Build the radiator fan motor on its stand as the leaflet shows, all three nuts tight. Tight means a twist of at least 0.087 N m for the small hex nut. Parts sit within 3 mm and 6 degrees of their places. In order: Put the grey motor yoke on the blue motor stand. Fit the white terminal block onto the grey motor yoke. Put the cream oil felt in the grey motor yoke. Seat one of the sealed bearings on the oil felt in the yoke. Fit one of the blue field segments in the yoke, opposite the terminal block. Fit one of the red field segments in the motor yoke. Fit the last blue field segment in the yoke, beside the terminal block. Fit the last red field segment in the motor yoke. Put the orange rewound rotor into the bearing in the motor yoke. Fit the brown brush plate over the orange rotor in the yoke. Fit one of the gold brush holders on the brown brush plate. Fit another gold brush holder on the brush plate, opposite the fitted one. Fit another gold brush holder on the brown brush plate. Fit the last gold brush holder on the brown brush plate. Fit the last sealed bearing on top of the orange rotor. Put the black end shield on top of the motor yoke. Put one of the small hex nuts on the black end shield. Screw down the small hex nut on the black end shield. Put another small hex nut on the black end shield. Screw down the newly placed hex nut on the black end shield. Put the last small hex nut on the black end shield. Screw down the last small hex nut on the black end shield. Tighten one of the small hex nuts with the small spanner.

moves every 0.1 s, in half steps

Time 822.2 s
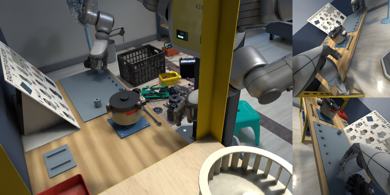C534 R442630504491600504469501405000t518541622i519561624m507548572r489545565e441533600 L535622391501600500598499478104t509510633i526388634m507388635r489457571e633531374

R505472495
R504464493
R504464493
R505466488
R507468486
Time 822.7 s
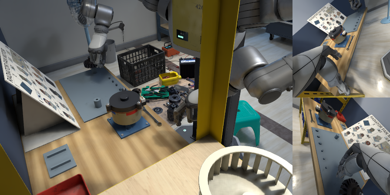C534 R443620501491600504469501405000t518541622i519561624m507548572r489545565e444533602 L535622391501600500598499478104t509510633i526388634m507388635r489457571e633531374

R510470481500502500500
R513472476t499502499m500500501
R517470471500502500500
R520470466500502500500t499503499
R521470462500502500500e472470445
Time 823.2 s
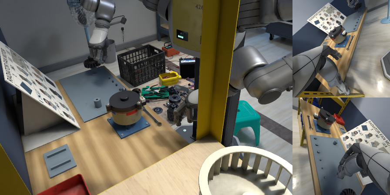C534 R447613493492600504467501406000t518541622i519561624m507548573r489545565e439529595 L535622391501600500598499478104t509510633i526388634m507388635r489457571e633531374

R522472457500502500500t499503499i501496498e470466437
R524474455498502500500t499503499e470466431
R524478455498504500500t499503499e471470427
R523482453t499503499e474472422
R523486453500502500500t499503499
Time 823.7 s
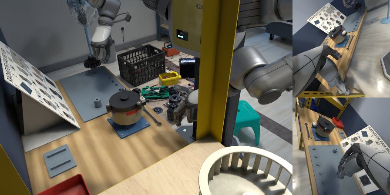C534 R453607480492600504464501407000t518541622i519561624m507548573r489545565e432520576 L535622391501600500598499478104t509510633i526388634m507388635r489457571e633531374

R524488455500500500500t499503499
R521492453t499503499
R521494451498498500500t499503499
R520494450t499503499
R518494450500496500500t499503499
